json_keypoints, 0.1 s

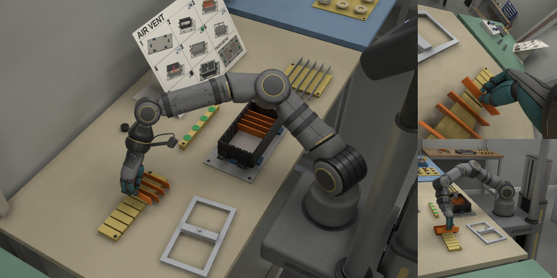R 510 255 914, 0 0 -100, 0 100 0, 0, tips 13 34 105, 20 47 105, 5 45 106. Base. Camera -81 847 1922, 37 -60 -71, -86 -51 -2
{"arm": {"points": [509.6, 254.9, 1034.1, 510.2, 245.1, 914.1, 510.1, 265.1, 914.1], "thumb": [12.8, 33.9, 104.9], "index": [20.5, 46.7, 105.3], "middle": [5.0, 45.4, 105.9]}, "base": [0.0, 0.0, 0.000]}

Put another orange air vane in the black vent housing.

{"arm": {"points": [499.2, 230.9, 1076.8, 499.7, 221.0, 956.8, 499.7, 241.1, 956.8], "thumb": [13.6, 39.8, 103.4], "index": [20.1, 44.9, 104.7], "middle": [4.8, 41.7, 104.2]}}
